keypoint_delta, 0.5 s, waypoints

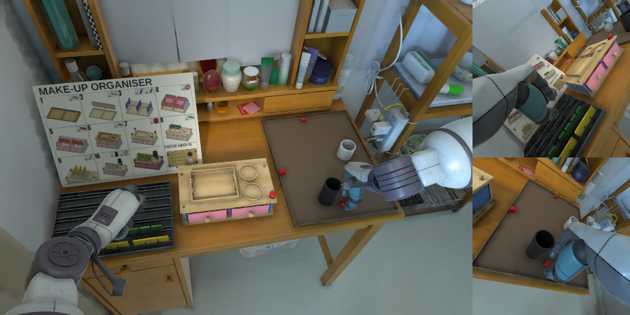R 348 811 480, -1 99 -14, 4 14 99, 13, tips 21 35 153, 23 82 155, 9 54 92. L -223 713 366, -4 91 41, -34 38 -86, 20, tips 21 -38 153, 29 -78 155, 5 -78 154. Base. Camera 1605, 3 79 61, 100 -4 0

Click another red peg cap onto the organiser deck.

R497494481491505527515498531t500500500i500499500m500500500 L500500500498502496501499504t500501500i500499500m500500500 B500500500
